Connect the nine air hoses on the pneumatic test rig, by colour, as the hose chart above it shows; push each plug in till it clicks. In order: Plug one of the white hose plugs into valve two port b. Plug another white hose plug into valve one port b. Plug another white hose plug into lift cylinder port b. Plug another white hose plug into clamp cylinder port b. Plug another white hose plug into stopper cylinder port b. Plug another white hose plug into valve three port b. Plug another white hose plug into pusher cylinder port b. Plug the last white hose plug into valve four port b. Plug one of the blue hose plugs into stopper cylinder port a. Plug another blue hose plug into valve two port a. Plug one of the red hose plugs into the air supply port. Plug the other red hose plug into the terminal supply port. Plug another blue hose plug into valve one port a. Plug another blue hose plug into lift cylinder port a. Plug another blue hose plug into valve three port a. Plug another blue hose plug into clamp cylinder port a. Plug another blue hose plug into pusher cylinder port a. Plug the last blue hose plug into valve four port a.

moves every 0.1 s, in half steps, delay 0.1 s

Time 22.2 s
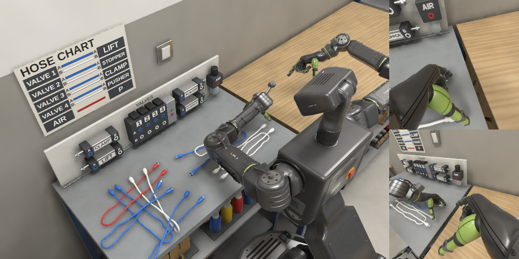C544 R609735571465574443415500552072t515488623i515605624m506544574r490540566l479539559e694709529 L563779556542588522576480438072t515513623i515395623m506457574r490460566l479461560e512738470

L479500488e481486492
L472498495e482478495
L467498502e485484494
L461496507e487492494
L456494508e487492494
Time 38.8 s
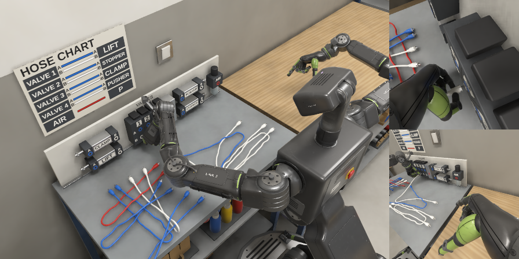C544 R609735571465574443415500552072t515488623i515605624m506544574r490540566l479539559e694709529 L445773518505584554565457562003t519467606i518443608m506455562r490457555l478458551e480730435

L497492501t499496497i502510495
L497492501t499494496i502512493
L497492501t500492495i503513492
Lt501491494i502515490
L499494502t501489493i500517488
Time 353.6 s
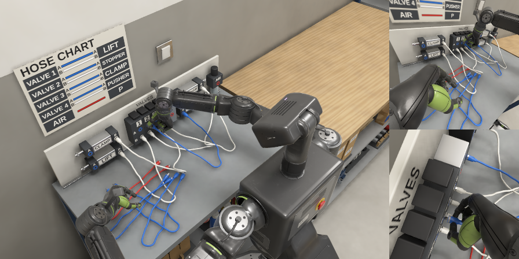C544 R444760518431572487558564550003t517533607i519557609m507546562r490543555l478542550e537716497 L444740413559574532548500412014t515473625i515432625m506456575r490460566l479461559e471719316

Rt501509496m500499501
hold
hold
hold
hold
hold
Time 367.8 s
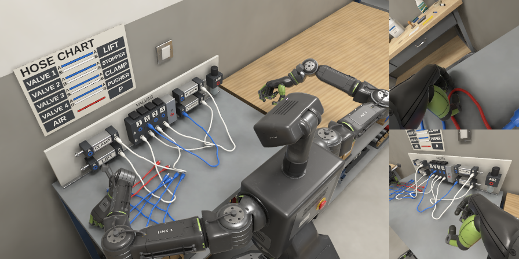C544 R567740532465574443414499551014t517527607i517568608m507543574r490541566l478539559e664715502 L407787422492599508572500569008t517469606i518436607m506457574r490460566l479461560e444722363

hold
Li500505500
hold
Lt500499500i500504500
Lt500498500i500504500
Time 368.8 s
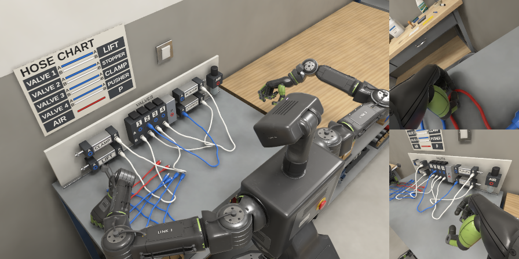C544 R567740532465574443414499551014t517527607i517568608m507543574r490541566l478539559e664715502 L407787422492599508572500569000t517463607i519446608m506457574r490460566l479461560e444722363

L501496498t500499499i500501499
L499490497t501496497i501504497m500500499r500500498l500500498
L496484495t501495497i501505497m500500497r500500497e499486497
L492478487l501500497
L486476481m500500497r500500497
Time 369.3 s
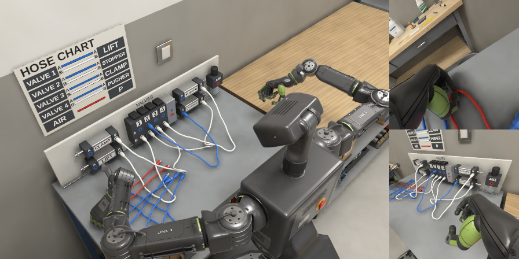C544 R567740532465574443414499551014t517527607i517568608m507543574r490541566l478539559e664715502 L406784422492599508573500569000t517463607i519447608m506457572r490460564l478461558e444720362

L486480481t500496498i500503498m500500497r500500497l501500498
L489486485m500500497l500500498
L494492491r500499498
Ll500499499
L501498498
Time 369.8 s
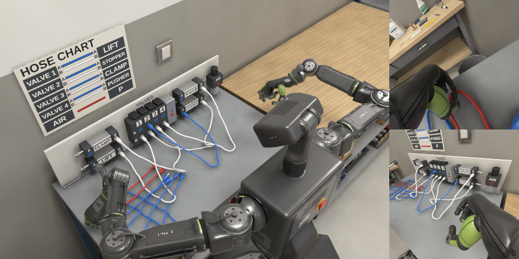C544 R567739532465574443414499551014t517527607i517568608m507543574r490541566l478539559e664715502 L404781418493599508572500569000t517463607i519447608m506457568r490459561l479461555e445719359

hold
hold
L497498493
L492498490
L483496479
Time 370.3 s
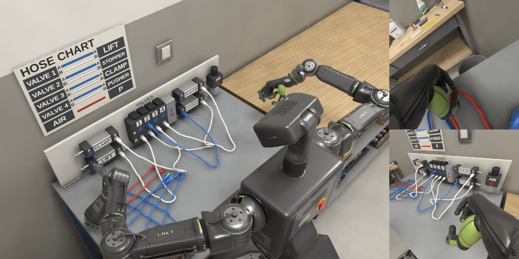C544 R567740532465574443414499551014t517527607i517568608m507543574r490541566l478539559e664715502 L403781418492599508573500569000t517463607i519447608m506457568r490459560l479460555e445719359

L475494469
L466492455
L456488443
L450484434
L448478435500502500500
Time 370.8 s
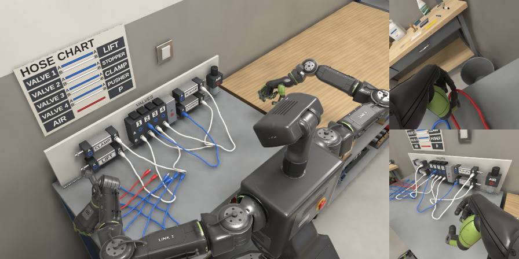C544 R567740532465574443414499551014t517527607i517568608m507543574r490541566l478539559e664715502 L394779406493599508573500569000t517463607i519447608m506457568r490459560l479460555e448719350

L446470434500504500500
L449466433500506500500
L455460438500508500500
L459452443499510502500
L468444454501514503500
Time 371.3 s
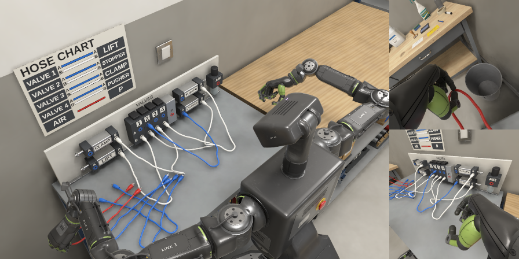C544 R567739532465574443414499551014t517527607i517568608m507543574r490541566l478539559e664715502 L381770389494599508576499565000t517463607i519447608m506457568r490459560l479460555e451717341

L479436464502516501500
L490428476500520500500
L497420486499522502500
L506414495499526502500e513482485
L513414499500526500500
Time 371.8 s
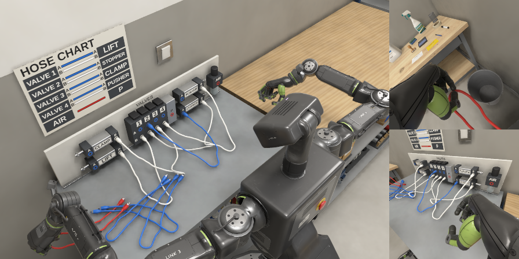C544 R567739532465574443414499551014t517527607i517568608m507543574r490541566l478539559e664715502 L377751382495599509587500550000t517463607i519447608m506457568r490459560l479460555e455714335

L517414504500528500500
L520416509500530500500
L527418514500530500500
L534422518500532500500
L539424524500534500500
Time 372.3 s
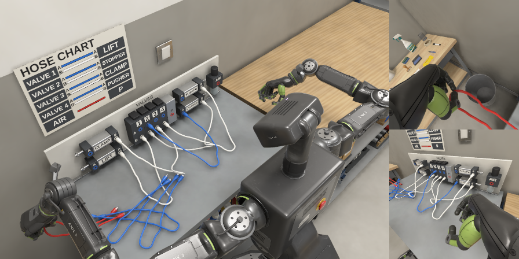C544 R567739532465574443414499551014t517527607i517568608m507543574r490541566l478539559e664715502 L382728384497599510597500524000t517463607i519447608m506457568r490459560l479460555e456711333

L542426527500534500500i501504498
L547428530500534500500
L549430531499536497500t501495498m500499499r499500499l500500499
L551434532499538497500i501505497m500499498
L553438532500538500500r499499498l500499498
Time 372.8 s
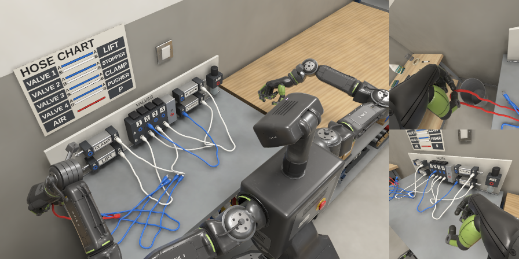C544 R567739532465574443414499551014t517527607i517568608m507543574r490541566l478539559e664715502 L395709392501599510600500491000t518463607i519447609m506456568r490459560l479460554e455707336

L555446530500536500500m500500498r500499498e499478509
L553454529500534500500
L545464523501528498500
L534472518501522498500t500496498i500504498
L519480511500514500500m500500501r500500501l500501501
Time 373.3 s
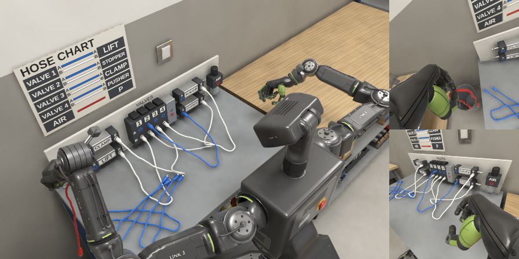C544 R567739532465574443414499551014t517527607i517568608m507543574r490541566l478539559e664715502 L408697400504599510592500461000t518463607i519447608m506456565r490458558l478459553e454702339

L513488506500508500500
L506494502501502498500m500500502r500500502
Ll501500501
hold
Lm500500501
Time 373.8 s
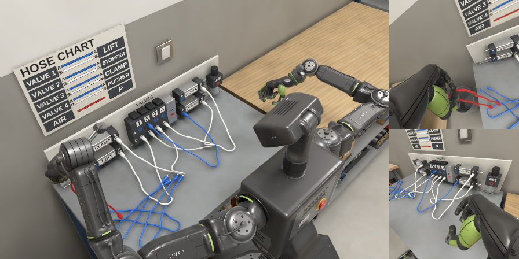C544 R567739532465574443414499551014t517527607i517568608m507543574r490541566l478539559e664715502 L410695401505599509590500456000t517463607i519447609m507456567r490458560l478460554e454702339

hold
hold
hold
hold
hold
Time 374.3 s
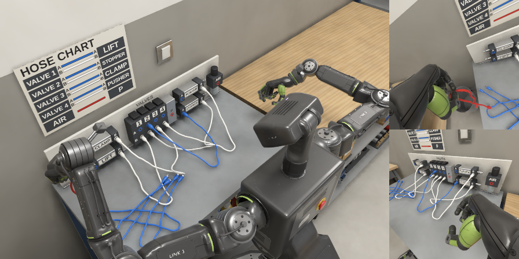C544 R567739532465574443414499551014t517527607i517568608m507543574r490541566l478539559e664715502 L410695401505599510590500456000t517463607i519447609m507456568r490458560l479459554e454702339

hold
hold
hold
hold
hold
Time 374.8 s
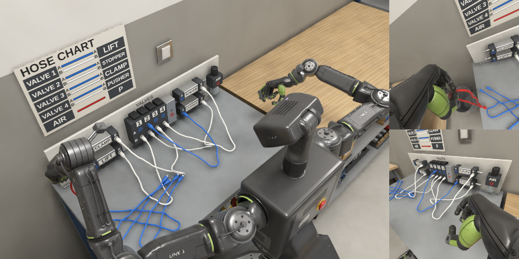C544 R567739532465574443414499551014t517527607i517568608m507543574r490541566l478539559e664715502 L410695401505599509590500456000t517463607i519447609m507456568r490458560l479459554e454702339

hold
hold
hold
hold
hold
